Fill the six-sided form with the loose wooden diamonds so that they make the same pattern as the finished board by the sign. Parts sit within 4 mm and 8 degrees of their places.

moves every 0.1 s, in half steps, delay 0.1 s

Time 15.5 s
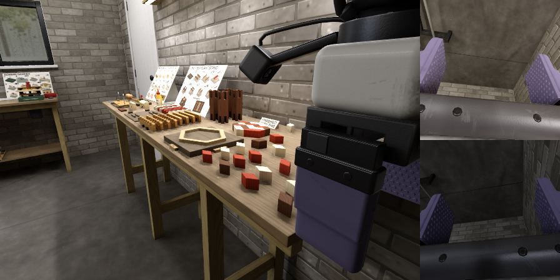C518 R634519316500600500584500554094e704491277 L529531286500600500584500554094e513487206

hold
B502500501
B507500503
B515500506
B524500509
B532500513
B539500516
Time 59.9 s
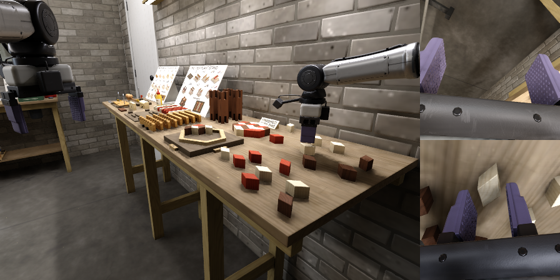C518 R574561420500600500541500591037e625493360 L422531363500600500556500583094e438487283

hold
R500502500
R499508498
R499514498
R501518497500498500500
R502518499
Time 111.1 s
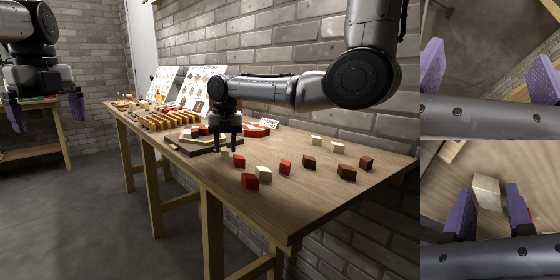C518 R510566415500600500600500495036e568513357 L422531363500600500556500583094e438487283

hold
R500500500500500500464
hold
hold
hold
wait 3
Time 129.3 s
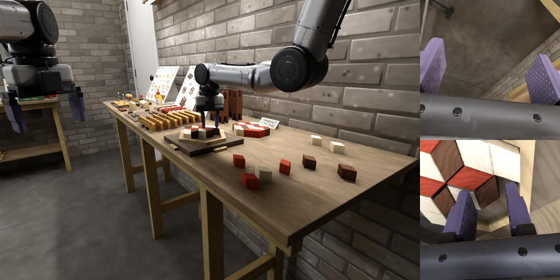C518 R501557454500600500600500504036e555509391 L422531363500600500556500583094e438487283

R600496486500506500500
R606500485500506500500
R611500485500508500500
R613500484500508500500
R613502484500506500500
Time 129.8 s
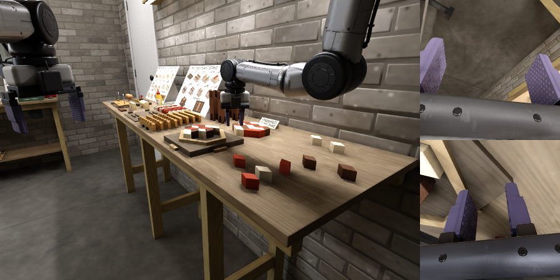C518 R526556450500600500600500498036e575512381 L422531363500600500556500583094e438487283

R611502485499506498500
R610502483499506498500
R610504483500506500500
R612508482500506500500
R613512484500508500500
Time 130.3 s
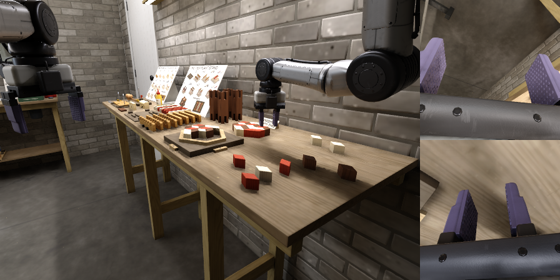C518 R555556445500600500600500493036e594509371 L422531363500600500556500583094e438487283

R611516485500508500500
R608518484500506500500
R604516484499506498500
R591514486499506498500
R563510491500506500500
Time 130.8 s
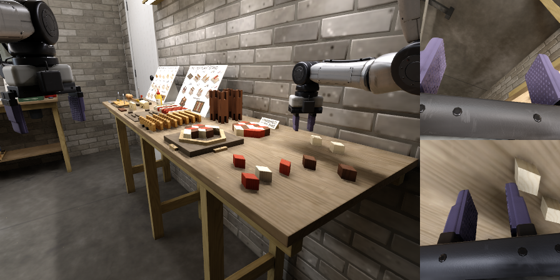C518 R582560440500600500599500487036e607504362 L422531363500600500556500583094e438487283

R534506496
R513502498
hold
hold
hold
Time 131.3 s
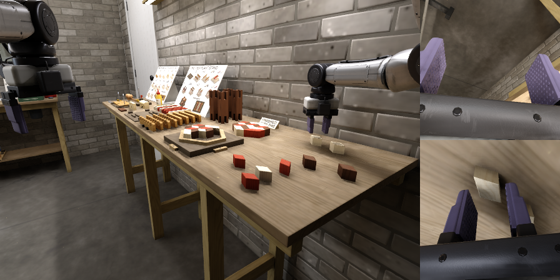C518 R589561439500600500599500485036e609503361 L422531363500600500556500583094e438487283

R498508501
R498514501
R499520498
R499520498
R500516500
R500510500
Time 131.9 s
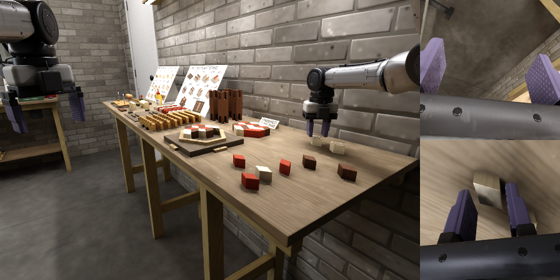C518 R589565439500600500599500485036e608504361 L422531363500600500556500583094e438487283

R500504500
hold
hold
R500500500500500500464
hold
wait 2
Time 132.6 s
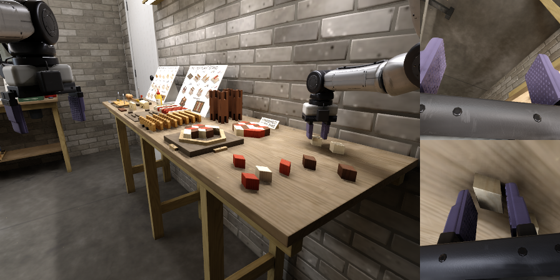C518 R589566439500600500599500485036e608504361 L422531363500600500556500583094e438487283

hold
hold
hold
hold
R500494500
R498484501
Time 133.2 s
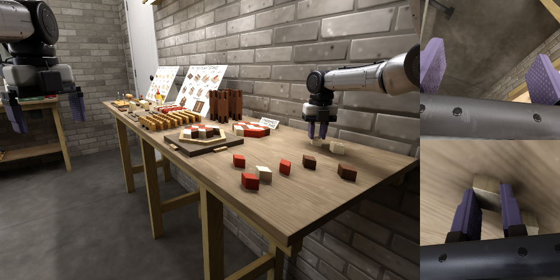C518 R589566439500600500599500485025e608504361 L422531363500600500556500583094e438487283

R487462502
R467438505500496500500
R440432510500494500500
R413448514500494500500
R396472516500494500500
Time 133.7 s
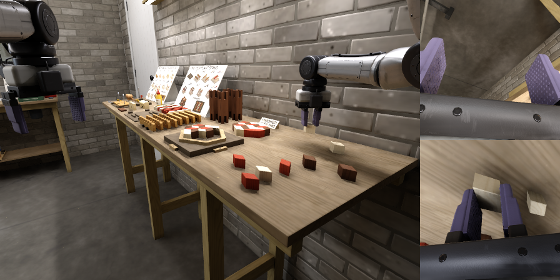C518 R578553441500600500599500488025e606505364 L422531363500600500556500583094e438487283

R390490517500492500500
R392498516498492501500
R392500516498494501500
R390500517500494500500
R390500517500492500500
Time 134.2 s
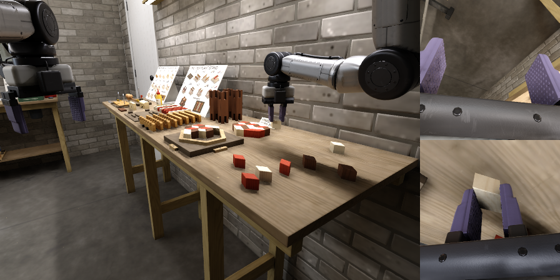C518 R550552446500600500600500494025e590510375 L422531363500600500556500583094e438487283

R392500516500492500500
R392500516501494502500
R392502516501494502500
R392502516500492500500
R396502516500492500500
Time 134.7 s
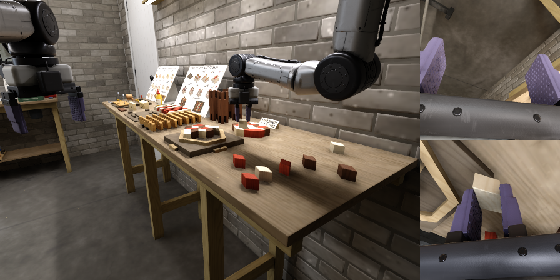C518 R522552450500600500600500500025e571511385 L422531363500600500556500583094e438487283

R402502513500494500500
R424502509501494502500
R452500506
R479500504500498500500
hold
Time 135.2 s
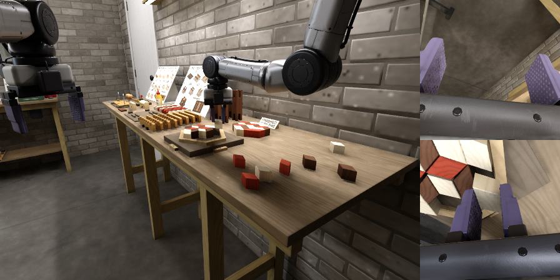C518 R506553453500600500600500505025e558509391 L422531363500600500556500583094e438487283

hold
hold
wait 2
R501506502
R501512502500498500500
R499516503
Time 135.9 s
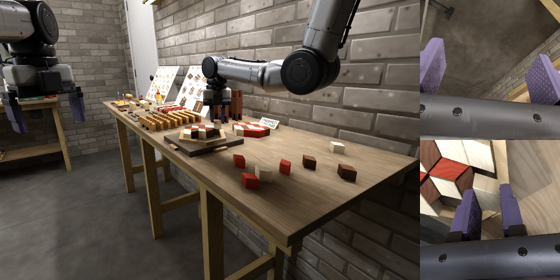C518 R505554453500600500600500505025e558509391 L422531363500600500556500583094e438487283

R496518504
R494520505
R494518505
R497516504
R496514502
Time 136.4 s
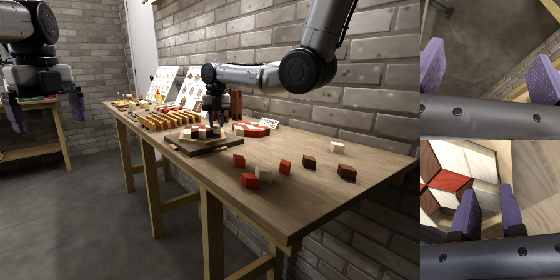C518 R504558454500600500600500506025e557509392 L422531363500600500556500583094e438487283

R498510501
R500506500500500500514
R500502500500500500512
hold
hold
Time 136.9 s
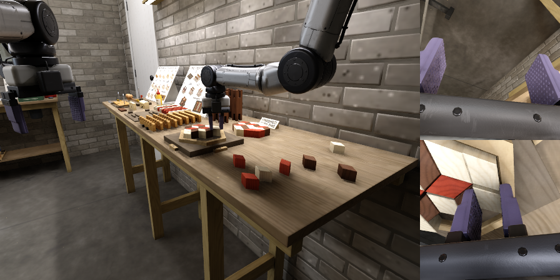C518 R504560455500600500600500506025e557509392 L422531363500600500556500583094e438487283

R500500500
hold
hold
R500498500
R502494499
R503486492
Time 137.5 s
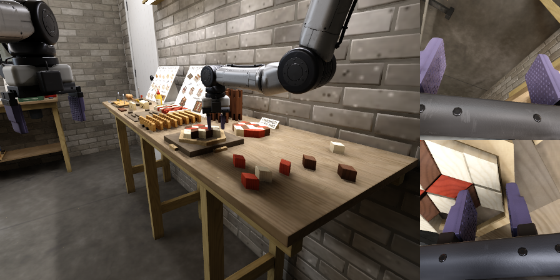C518 R504560455500600500600500506037e557509392 L422531363500600500556500583094e438487283

R506480481
R512482453
R521490427500498500500
R528498403
R531504397
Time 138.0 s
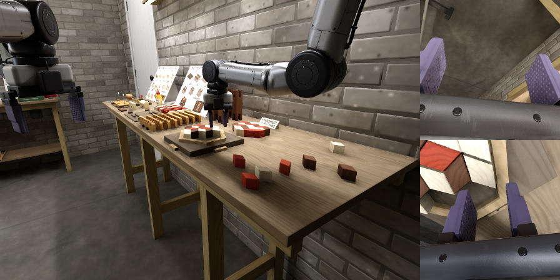C518 R507556443500600500600500506037e563512381 L422531363500600500556500583094e438487283

R532510394
R531514393500498500500
R529516394
R530518395
R529518402
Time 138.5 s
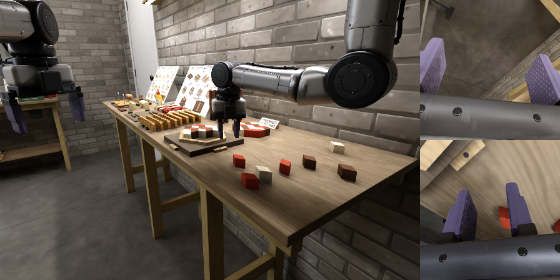C518 R515559416500600500600500507037e575512358 L422531363500600500556500583094e438487283

R526516413500498500500e543486438
R517510440
R511506468
R503502487
hold
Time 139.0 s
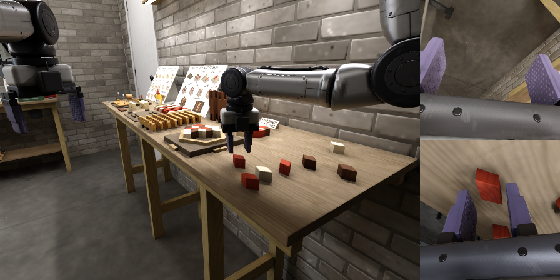C518 R519561400500600501600500508037e582510347 L422531363500600500556500583094e438486283

hold
hold
R498508501
R498514501
R500518500
R500520500
